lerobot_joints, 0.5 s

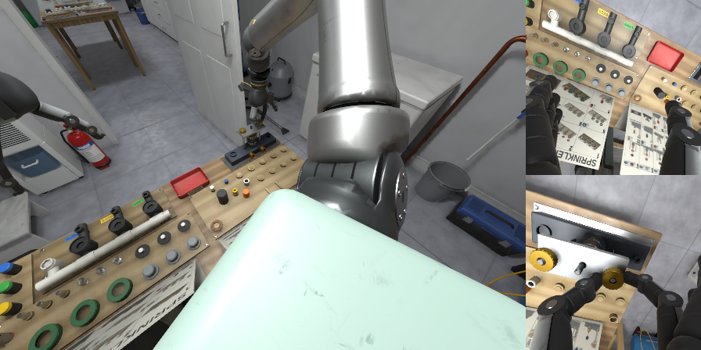R joints -32 133 -14 88 -36 38 -156, 464 -615 140, 0 1 -100, 3 -100 -1, 21, tips 0 -21 144, 23 98 133, 0 18 146, -23 97 133. L joints 133 -14 -121 57 -83 57 -118, 557 -68 363, 0 0 -100, 0 -100 0, 126, tips 0 76 145, 23 -74 147, 0 -74 147, -23 -74 147. Torso joints 730. Camera 96 -67 622, 33 -52 -79, -84 -54 0
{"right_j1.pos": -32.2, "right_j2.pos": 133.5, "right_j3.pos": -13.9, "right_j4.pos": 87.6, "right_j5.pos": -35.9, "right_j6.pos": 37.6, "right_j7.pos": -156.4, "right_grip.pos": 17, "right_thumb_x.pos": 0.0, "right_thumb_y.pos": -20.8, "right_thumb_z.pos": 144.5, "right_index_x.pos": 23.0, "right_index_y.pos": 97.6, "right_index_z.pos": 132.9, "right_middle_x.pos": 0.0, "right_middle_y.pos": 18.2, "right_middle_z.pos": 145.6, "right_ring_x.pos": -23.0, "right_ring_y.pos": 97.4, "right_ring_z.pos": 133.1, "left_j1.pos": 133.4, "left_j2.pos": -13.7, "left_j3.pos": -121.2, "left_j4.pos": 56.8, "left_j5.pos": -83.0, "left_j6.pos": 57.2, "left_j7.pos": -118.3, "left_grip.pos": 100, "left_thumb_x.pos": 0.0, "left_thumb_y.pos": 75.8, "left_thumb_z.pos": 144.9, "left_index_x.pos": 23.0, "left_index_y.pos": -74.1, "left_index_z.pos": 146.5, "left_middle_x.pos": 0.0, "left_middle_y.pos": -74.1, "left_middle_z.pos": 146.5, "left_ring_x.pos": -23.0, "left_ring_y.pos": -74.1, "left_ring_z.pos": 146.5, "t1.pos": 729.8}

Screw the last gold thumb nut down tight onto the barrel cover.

{"right_j1.pos": -31.4, "right_j2.pos": 128.0, "right_j3.pos": -6.7, "right_j4.pos": 86.3, "right_j5.pos": -46.8, "right_j6.pos": 34.4, "right_j7.pos": -120.2, "right_grip.pos": 5, "right_thumb_x.pos": 0.0, "right_thumb_y.pos": -10.0, "right_thumb_z.pos": 140.6, "right_index_x.pos": 23.0, "right_index_y.pos": 85.7, "right_index_z.pos": 141.0, "right_middle_x.pos": 0.0, "right_middle_y.pos": 4.7, "right_middle_z.pos": 140.4, "right_ring_x.pos": -23.0, "right_ring_y.pos": 85.5, "right_ring_z.pos": 141.2, "left_j1.pos": 133.3, "left_j2.pos": -13.6, "left_j3.pos": -121.1, "left_j4.pos": 56.9, "left_j5.pos": -82.9, "left_j6.pos": 57.1, "left_j7.pos": -118.3, "left_grip.pos": 100, "left_thumb_x.pos": 0.0, "left_thumb_y.pos": 75.8, "left_thumb_z.pos": 144.9, "left_index_x.pos": 23.0, "left_index_y.pos": -74.1, "left_index_z.pos": 146.5, "left_middle_x.pos": 0.0, "left_middle_y.pos": -74.1, "left_middle_z.pos": 146.5, "left_ring_x.pos": -23.0, "left_ring_y.pos": -74.1, "left_ring_z.pos": 146.5, "t1.pos": 729.9}
